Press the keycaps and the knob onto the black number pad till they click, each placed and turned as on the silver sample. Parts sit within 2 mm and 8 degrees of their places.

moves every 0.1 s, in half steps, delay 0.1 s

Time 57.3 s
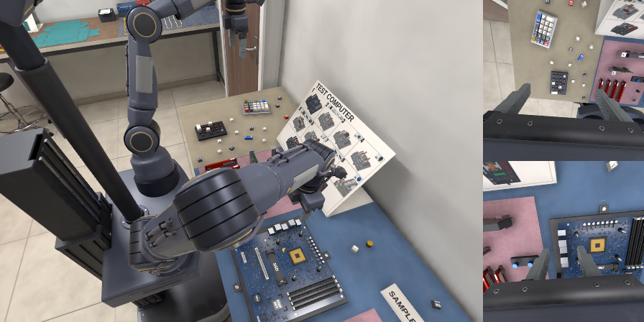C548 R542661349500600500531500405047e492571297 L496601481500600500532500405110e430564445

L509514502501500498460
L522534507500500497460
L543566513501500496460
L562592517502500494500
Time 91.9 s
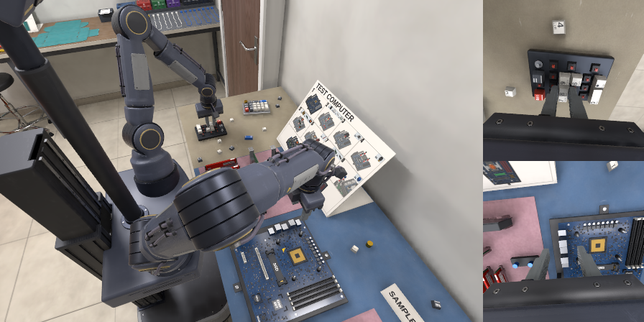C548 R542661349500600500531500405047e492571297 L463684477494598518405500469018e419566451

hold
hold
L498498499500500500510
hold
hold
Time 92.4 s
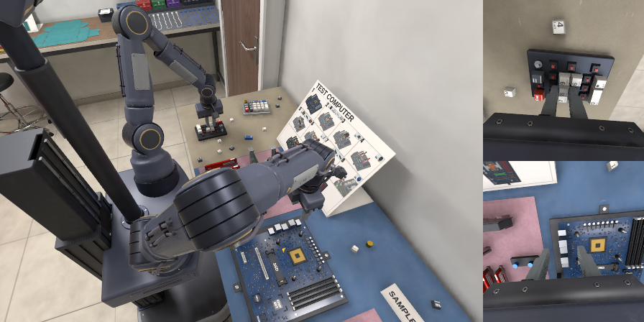C548 R542661349500600500531500405047e492571297 L463684477494598518405500469019e419566451

hold
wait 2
L500490500
L503480502
L516480509
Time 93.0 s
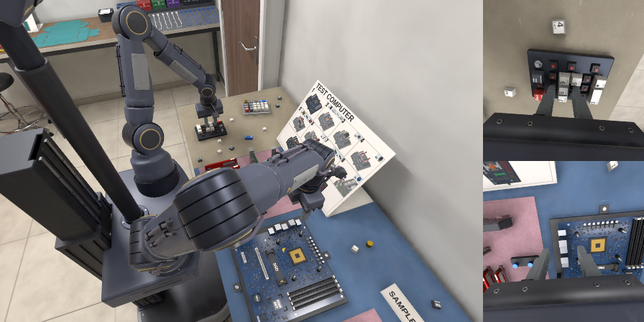C548 R542661349500600500531500405047e492571297 L463683477494598518405500469028e418565450

L526490515
L522506511
L508514503
L498510499
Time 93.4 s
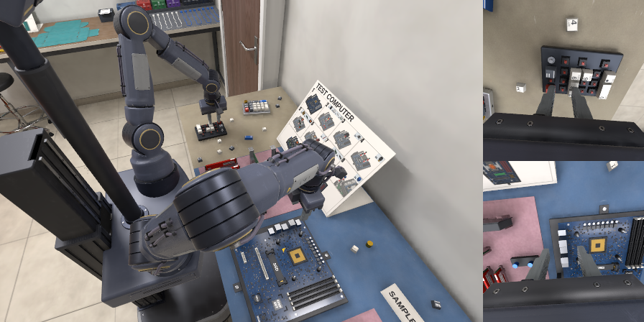C548 R542661349500600500531500405047e492571297 L467682480494598518405500469028e421566452

hold
hold
L497490500
L499478502498500499500
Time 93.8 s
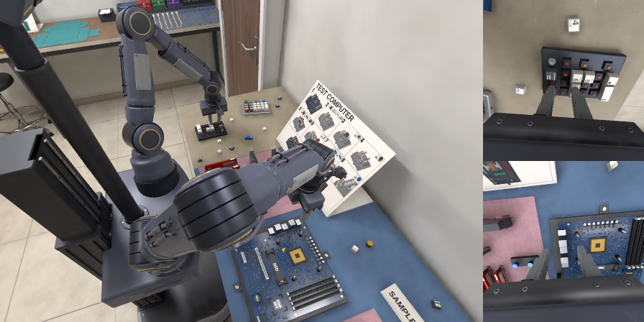C548 R542661349500600500531500405047e492571297 L467683480494598518405500469028e421566452

L516472512491504496500
L537476523480508493500
L570486546462512491500e524540561
L592498557448516486500
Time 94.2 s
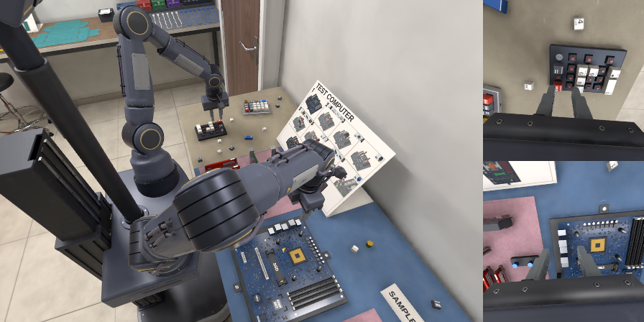C548 R542661349500600500531500405047e492571297 L471678482497599511404500472028e420567453

L572518547457514487500
L541534526476508492500
L515538507
L504540501498500499500
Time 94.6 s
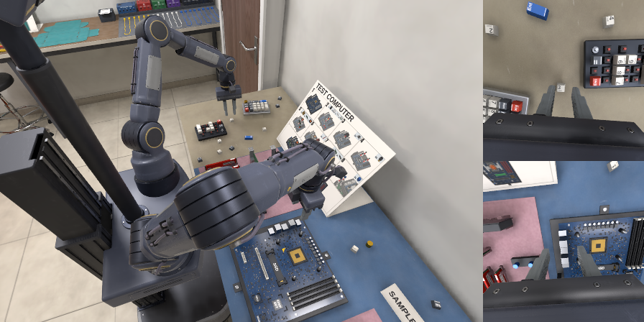C548 R542661349500600500531500405047e492571297 L486682492504598481402500480028e429581470

L498538499
L497536500
L498522499
hold
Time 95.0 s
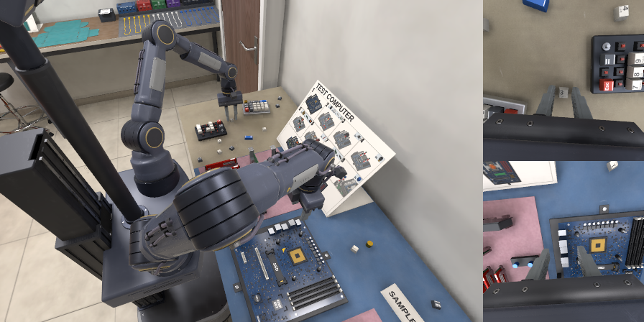C548 R542661349500600500531500405047e492571297 L486690492504598481402500481028e431584473

hold
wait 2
L498498499500500500488
hold
hold
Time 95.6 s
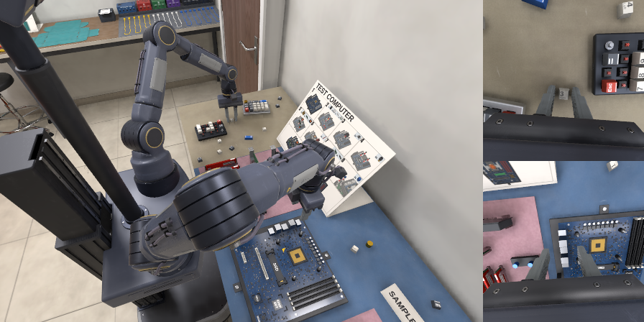C548 R542661349500600500531500405047e492571297 L486691492504598481402500480027e431584472

hold
L497496498
L497480498
L497460498
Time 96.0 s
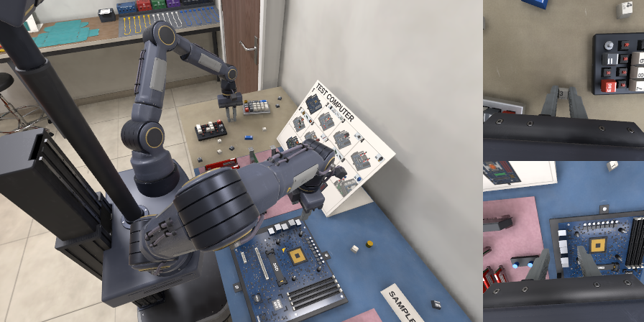C548 R542661349500600500531500405047e492571297 L486689492504598481402500480018e430583472

L493442492500490500500
L484438485500474500500
L467452475500448500500
L452472464500426500500
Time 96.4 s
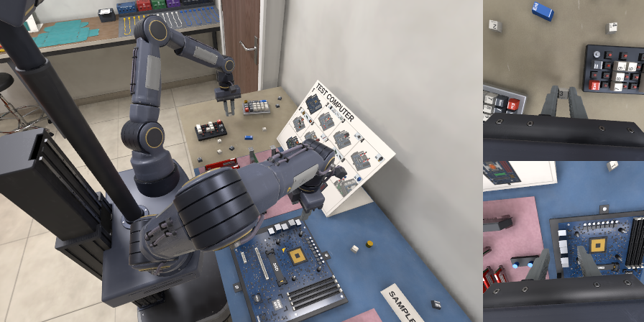C548 R542661349500600500531500405047e492571297 L484679490506598482405500468018e426578467

L446488459500416500500
L446494459500414500500
L447498457500414500500
L447498457499414502500
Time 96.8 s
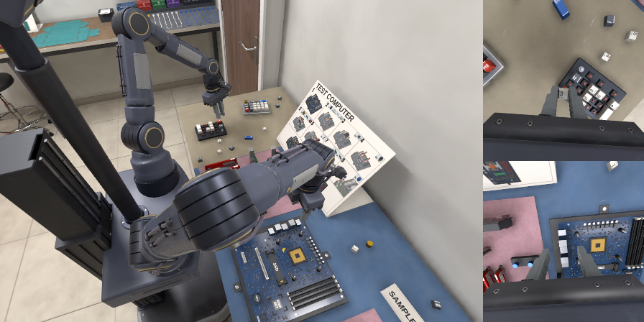C548 R542661349500600500531500405047e492571297 L472677481516598491447501415018e415566452

L444498458497414500500
L446498459500414500500
L449500461500418500500
L455502466500430500500
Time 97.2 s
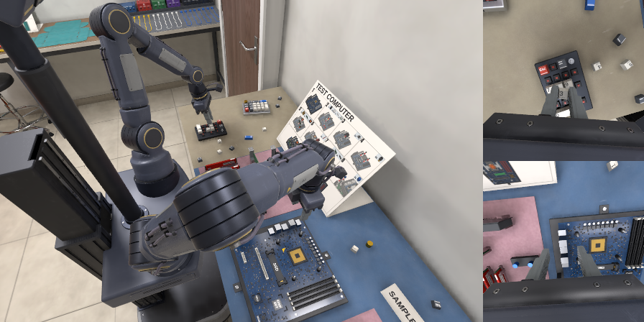C548 R542661349500600500531500405047e492571297 L462677473519598500499500400018e409562443

L468516476499450502500
L482528487499472502500
L492524494
hold
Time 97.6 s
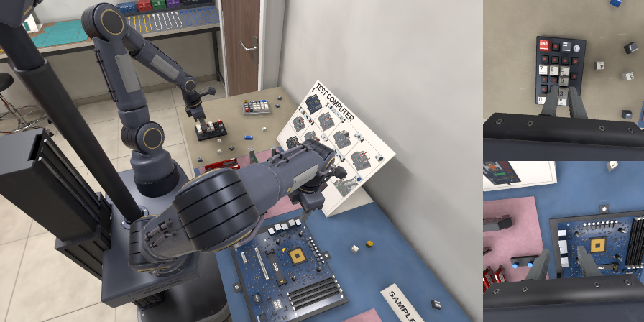C548 R542661349500600500531500405047e492571297 L457681469518598506530500405018e406561440

hold
hold
hold
hold
L498508499501498498500
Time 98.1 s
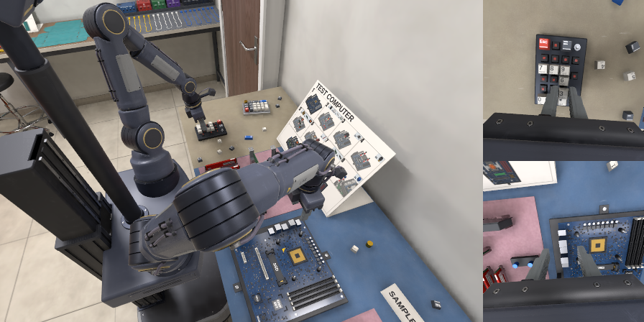C548 R542661349500600500531500405047e492571297 L456681469518598506530500405018e406561440

L498516499
L498516499
L498510499
L498504499
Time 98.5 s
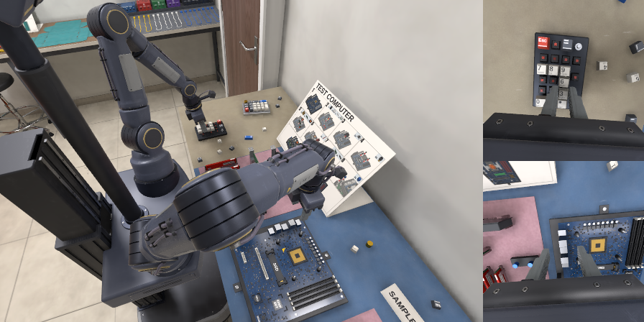C548 R542661349500600500531500405047e492571297 L457684469518598506531500405018e408562442

hold
hold
L498500499500500500510
hold
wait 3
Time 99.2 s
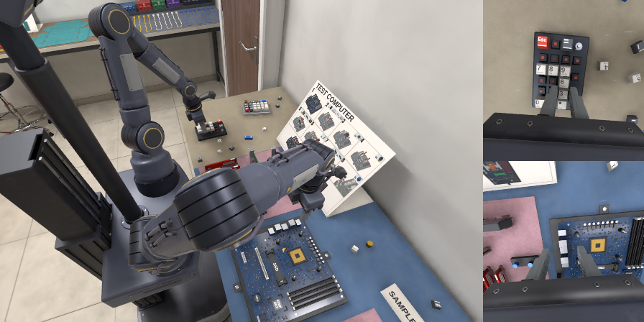C548 R542661349500600500531500405047e492571297 L456685469518598506531500405027e408562443

hold
L499492502
L498482503
L496478512
L496484525
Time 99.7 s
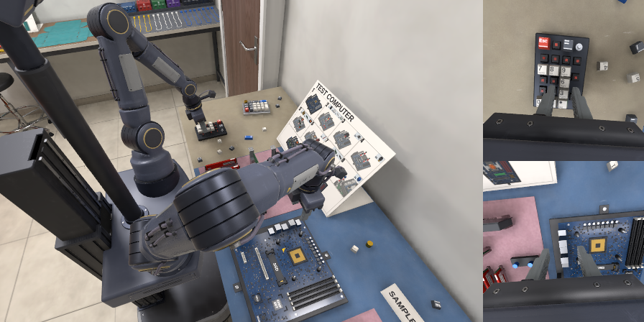C548 R542661349500600500531500405047e492571297 L456682470518598506531500405028e407561441

L495496529
L498510516
L498514503
hold
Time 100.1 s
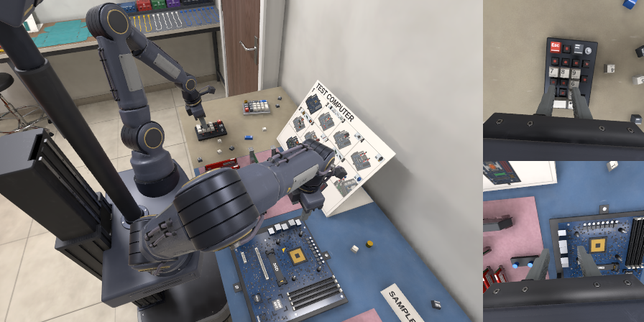C548 R542661349500600500531500405047e492571297 L456682474518598506531500405028e408562443

L498504499
hold
hold
L498492499500500500504
L500476500
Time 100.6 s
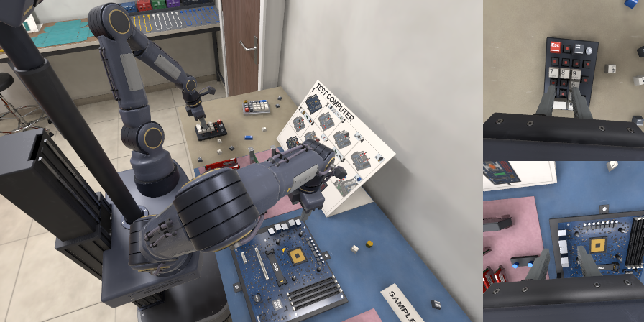C548 R542661349500600500531500405047e492571297 L456682474518598506531500405028e408562442

L513454510501498498500
L531444521502494497500
L563458543503488492500
L590476563503482490500
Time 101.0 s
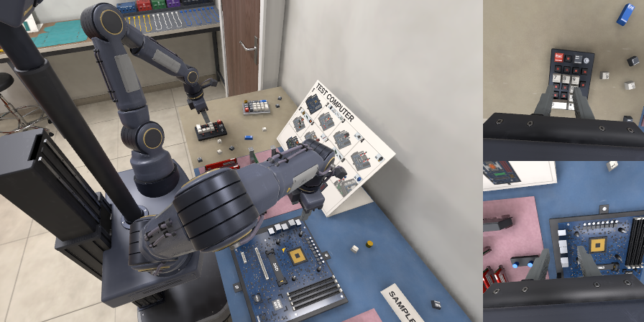C548 R542661349500600500531500405047e492571297 L463673479520598508536500407032e406561440

L603494573503480490500
L607498574506480489500
L604498572506480489500
L603498573506480489500
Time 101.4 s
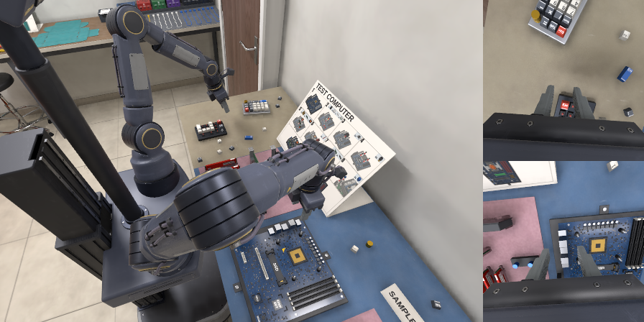C548 R542661349500600500531500405047e492571297 L483672492525596513547500412032e416565450

L606498576508480489500
L607498574508478489500
L604498572507478490500e575546537
L604498574507480490500
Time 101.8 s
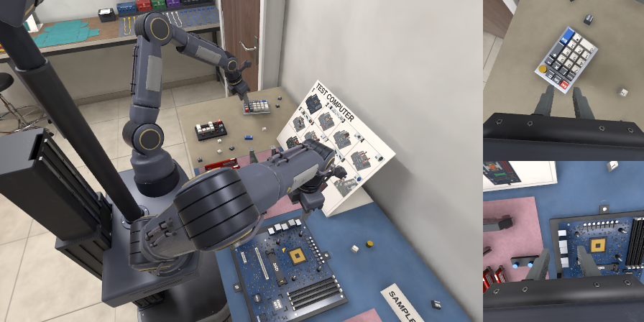C548 R542661349500600500531500405047e492571297 L508672510529593522562500421032e435575461

L606498576510480490500
L606498576510480490500
L607504574510480490500
L604514574510480490500
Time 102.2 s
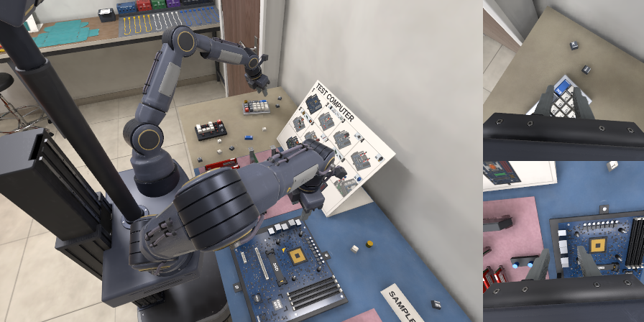C548 R542661349500600500531500405047e492571297 L530673526531590532572500431032e453589466

L596534566510480493500
L582554560509482494500
L560556543506488495500
L533548525505494496500
